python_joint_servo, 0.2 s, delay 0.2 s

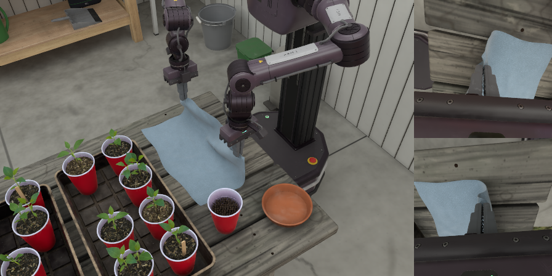R joints 95 7 -104 79 -69 6 73, 507 56 99, 6 13 -99, -100 -1 -6, 1. L joints 104 64 -114 92 -76 5 34, 489 384 99, 2 -1 -100, 99 12 2, 3. Torso joints 666. Camera 958 1092 1039, -32 -62 -72, -86 50 -5
right.servo_j([1.655, 0.117, -1.808, 1.385, -1.212, 0.100, 1.271])
right.gripper.move(0.001)
left.servo_j([1.812, 1.115, -1.997, 1.611, -1.328, 0.095, 0.602])
left.gripper.move(0.003)
torso.move(0.666)

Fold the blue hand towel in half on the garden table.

right.servo_j([1.629, 0.089, -1.803, 1.200, -1.153, 0.105, 1.400])
right.gripper.move(0.000)
left.servo_j([1.757, 0.956, -1.967, 1.356, -1.311, 0.146, 0.790])
left.gripper.move(0.005)
